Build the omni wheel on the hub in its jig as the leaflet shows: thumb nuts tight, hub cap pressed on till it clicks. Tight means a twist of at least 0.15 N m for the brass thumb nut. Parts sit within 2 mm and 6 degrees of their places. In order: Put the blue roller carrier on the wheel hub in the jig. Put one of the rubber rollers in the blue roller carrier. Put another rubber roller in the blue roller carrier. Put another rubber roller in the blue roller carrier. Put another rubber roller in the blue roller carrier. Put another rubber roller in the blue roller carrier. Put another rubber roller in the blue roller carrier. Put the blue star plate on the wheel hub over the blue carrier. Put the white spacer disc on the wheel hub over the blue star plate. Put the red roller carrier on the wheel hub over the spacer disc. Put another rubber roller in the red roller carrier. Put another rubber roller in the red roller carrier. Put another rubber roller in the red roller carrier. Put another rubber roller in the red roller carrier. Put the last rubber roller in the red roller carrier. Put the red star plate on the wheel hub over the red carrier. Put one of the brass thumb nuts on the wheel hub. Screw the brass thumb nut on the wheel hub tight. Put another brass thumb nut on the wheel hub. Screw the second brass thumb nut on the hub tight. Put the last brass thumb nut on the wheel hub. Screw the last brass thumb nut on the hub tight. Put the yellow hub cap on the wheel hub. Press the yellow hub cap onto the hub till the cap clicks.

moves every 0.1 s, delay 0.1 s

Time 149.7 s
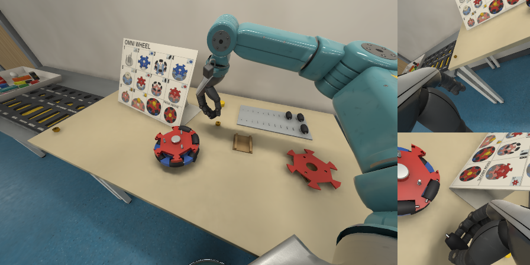C544 R511571347538590477435544563020t515529624i524564625m506563625e574527323 L379554231500600500523500403096t515513623i524399626m506394625e382566169 E477544

R446496491497507495500e440491502
R447497491498507496500e440490497
R447498491498507496500
R450502491498506496500
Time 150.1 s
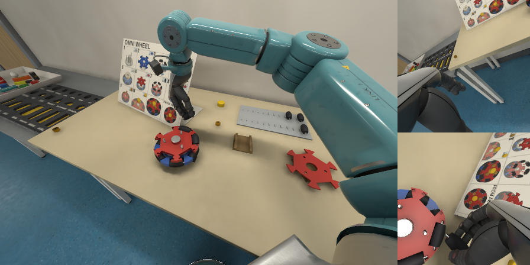C544 R486569343541585467447552567020t515529624i524564625m506563625e549524324 L379554231500600500523500403096t515513623i524399626m506394625e382566169 E477544

R457508490498505497500
R471514489498504498500
R491519489
R504518491
